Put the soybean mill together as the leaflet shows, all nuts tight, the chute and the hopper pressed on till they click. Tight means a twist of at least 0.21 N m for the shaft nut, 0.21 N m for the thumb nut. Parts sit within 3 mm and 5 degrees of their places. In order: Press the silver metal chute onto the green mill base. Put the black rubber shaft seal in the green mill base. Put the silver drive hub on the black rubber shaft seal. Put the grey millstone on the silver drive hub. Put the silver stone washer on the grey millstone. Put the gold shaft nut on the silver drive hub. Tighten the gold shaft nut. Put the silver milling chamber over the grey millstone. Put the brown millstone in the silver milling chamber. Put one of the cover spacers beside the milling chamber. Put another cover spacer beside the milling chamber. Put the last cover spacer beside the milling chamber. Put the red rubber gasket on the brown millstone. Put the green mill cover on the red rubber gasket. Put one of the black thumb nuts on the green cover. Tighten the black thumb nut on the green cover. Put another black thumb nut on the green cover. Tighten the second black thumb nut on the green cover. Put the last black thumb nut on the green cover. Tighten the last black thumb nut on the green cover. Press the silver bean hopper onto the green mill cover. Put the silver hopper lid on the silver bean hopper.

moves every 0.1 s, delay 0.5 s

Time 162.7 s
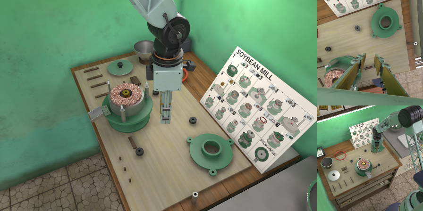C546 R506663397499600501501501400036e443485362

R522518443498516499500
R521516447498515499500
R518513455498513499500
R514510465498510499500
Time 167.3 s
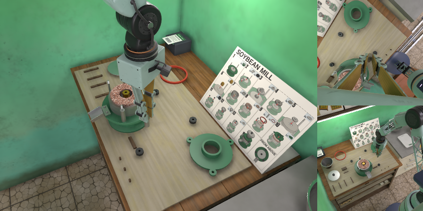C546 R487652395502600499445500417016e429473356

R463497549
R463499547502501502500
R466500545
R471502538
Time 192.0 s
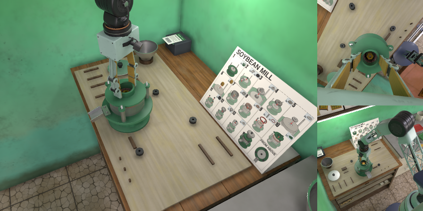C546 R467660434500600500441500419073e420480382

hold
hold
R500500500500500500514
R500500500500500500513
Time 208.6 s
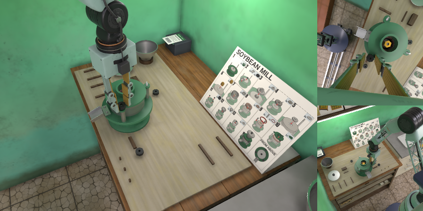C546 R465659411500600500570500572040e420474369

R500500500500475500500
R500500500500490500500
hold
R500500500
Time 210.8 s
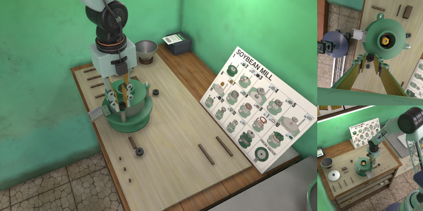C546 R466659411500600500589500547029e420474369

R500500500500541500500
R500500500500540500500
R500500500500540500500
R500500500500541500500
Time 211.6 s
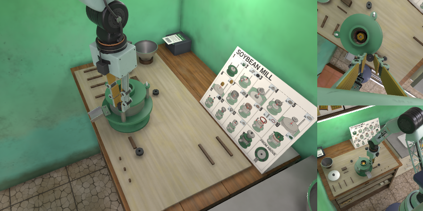C546 R465659411500600500575500434029e420474369

R500500500500540500500
R500500500500541500500
R500500500500541500500
R500500500500541500500
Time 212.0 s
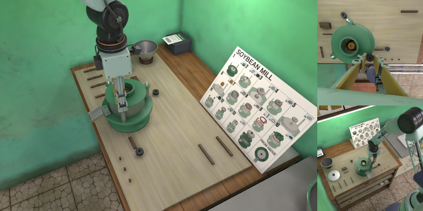C546 R465659411500600500524500403029e420474369

R500500499500540500500
R500501499500540500500
R500500500500541500500
R500500500500541500500
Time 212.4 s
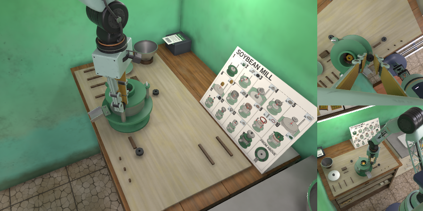C546 R465659411500600500465500406029e420474369

R500500500500540500500
R500500500500541500500
R500500500500541500500
R500500500500541500500
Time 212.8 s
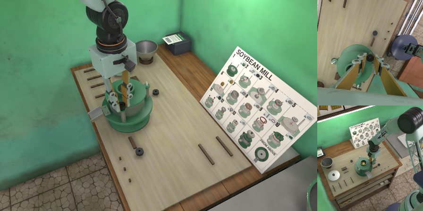C546 R465659411500600500418500443029e420474369

R500500500500541500500
R500500500500541500514
R500500500500530500511
R500500500500514500500
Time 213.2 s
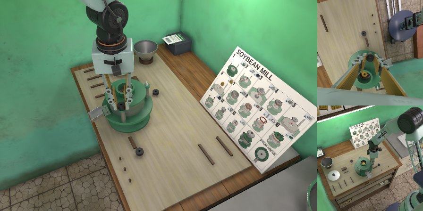C546 R466659411500600500400500500029e420474369

R500500500500504500500
hold
hold
hold
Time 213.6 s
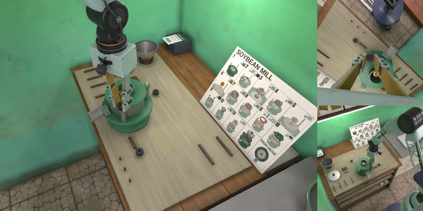C546 R466659411500600500417500555033e420474369

hold
R500501500500482500500
R500501500500465500500
R500500500500458500500
R500499500500459500500
R500499500500459500500
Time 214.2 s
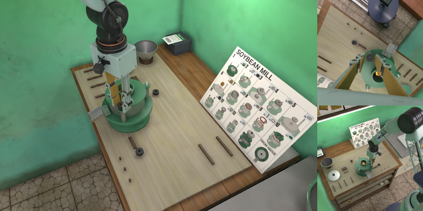C546 R466659411500600500421500561041e420474369

R500500500500459500500
R500500500500460500500
R500500500500460500500
R500500500500459500500
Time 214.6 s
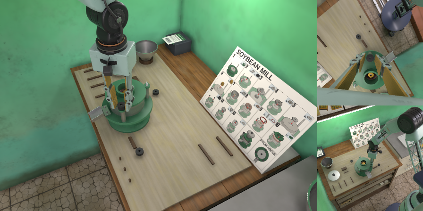C546 R465659411500600500402500518041e420474369

R500501500500459500500
R501501500500460500500
R501500500500460500500
R500500500500459500500
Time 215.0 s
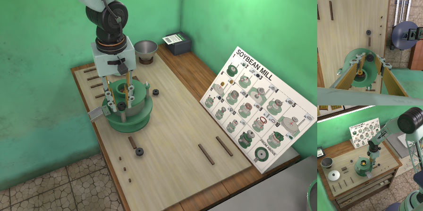C546 R465659411500600500409500459041e420474369

R500500500500458500500
R500500500500458500500
R500500500500458500500
R500500500500458500500
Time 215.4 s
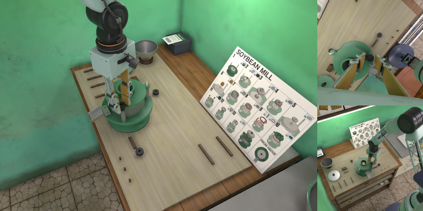C546 R466659411500600500448500415041e420474369

R500500500500458500500
R500500500500458500500
R500500500500459500500
R500500500499459500500
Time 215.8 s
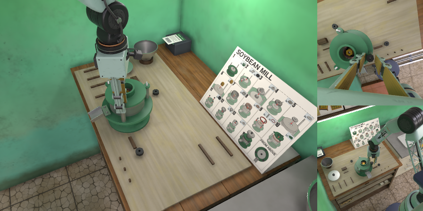C546 R465659411500600500507500400041e420474369

R500500500500459500500
R499500500500458500500
R500500500500458500500
R500500501500459500500
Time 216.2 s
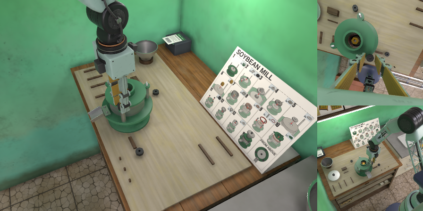C546 R465659411500600500564500423041e420474369

R500500500500460500500
R500500500500460500500
R500500500500459500500
R500500500500459500500
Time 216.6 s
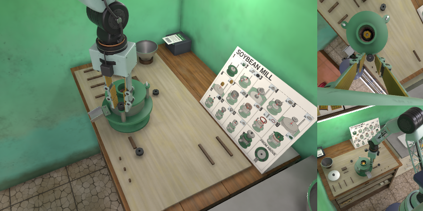C546 R465659410500600500597500474041e420474369

R500500500500460500500
R500500500500460500500
R500500499500459500500
R500500499500459500500
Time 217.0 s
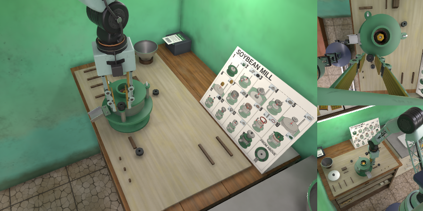C546 R466659411500600500594500534041e420474369

R500499500500460500500
R500499500500460500500
R500500500500462500475
R500500500500475500500
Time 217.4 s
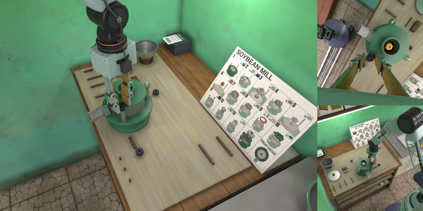C546 R466659411500600500559500581041e420474369

R500500500500490500500
R500500500
hold
hold
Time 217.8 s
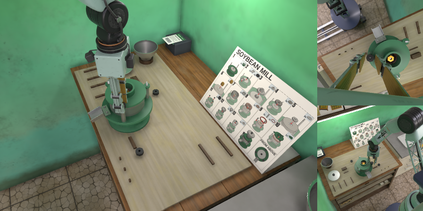C546 R466659411500600500503500600041e420474369

hold
hold
R500500500500517500500
R500500500500535500500
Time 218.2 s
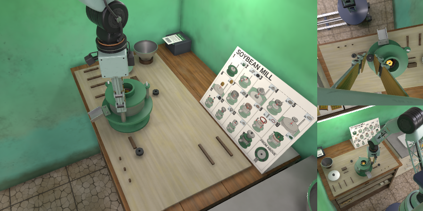C546 R466659411500600500487500599030e420474369

R500500500500543500500
R500500500500542500500
R500500500500542500500
R500500500500542500500
R500500499500542500500
R500500499500542500500
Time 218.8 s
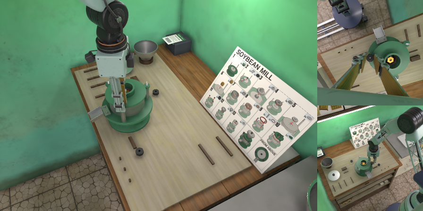C546 R466659411500600499512500599030e420474369

R500500500500542499500
R500500500500543499500
R500501500500542500500
R500501499501542500500
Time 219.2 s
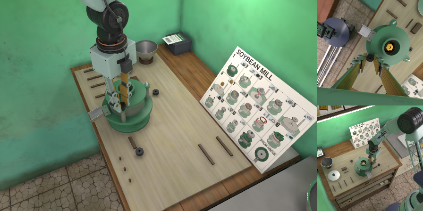C546 R466659411500600500568500574030e420474369

R500501499500542500500
R500500499500543500500
R500501500499542500500
R500501499500542500500
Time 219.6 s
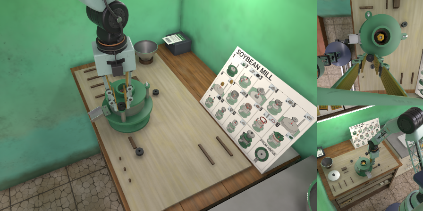C546 R465659411500600499598500520030e420474369

R500501499500542500500
R500501499500542500500
R500501500500542500500
R500501500500542500500
